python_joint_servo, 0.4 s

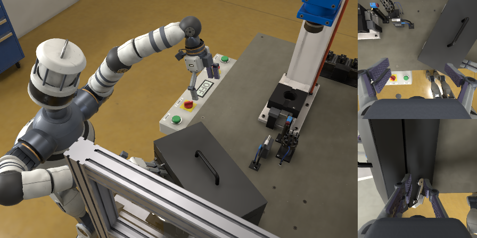R joints 151 26 53 115 -71 -20 110, 426 38 124, 36 62 -69, -35 -60 -72, 29. L joints 163 -10 -53 47 43 -100 -30, 467 299 350, 29 -1 -96, -4 -100 0, 120. Torso joints 417. Camera 826 -497 1138, -34 58 -74, 86 50 0
right.servo_j([2.630, 0.447, 0.920, 2.004, -1.245, -0.340, 1.928])
right.gripper.move(0.029)
left.servo_j([2.839, -0.167, -0.925, 0.829, 0.749, -1.747, -0.529])
left.gripper.move(0.120)
torso.move(0.417)

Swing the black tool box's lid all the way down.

right.servo_j([2.632, 0.436, 0.900, 2.010, -1.262, -0.316, 1.946])
right.gripper.move(0.030)
left.servo_j([2.838, -0.167, -0.925, 0.829, 0.749, -1.747, -0.529])
